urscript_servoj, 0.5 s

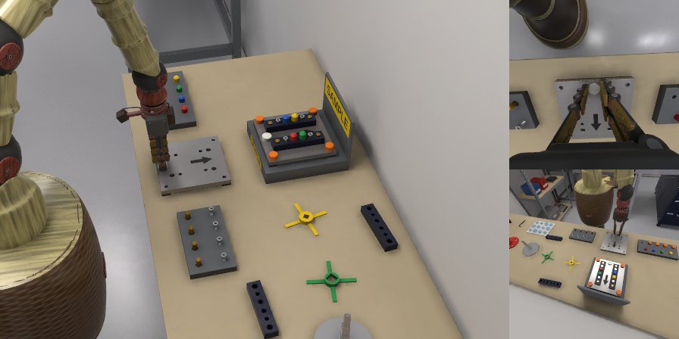R joints -41 19 35 107 0 17 41, 378 300 44, 1 1 -100, 0 100 1, 24. Torso joints 265. Base. Camera 308 -1055 1298, 17 70 -69, 97 -23 0
servoj([-0.7124, 0.3396, 0.6060, 1.8754, -0.0007, 0.3044, 0.7114])
rq_move(209)
set_torso([0.265])
set_base([0.000, 0.000, 0.0000])

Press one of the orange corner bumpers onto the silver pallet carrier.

servoj([-0.7123, 0.3368, 0.6025, 1.8756, -0.0007, 0.3143, 0.7114])
rq_move(179)
set_base([0.000, 0.000, -0.0001])
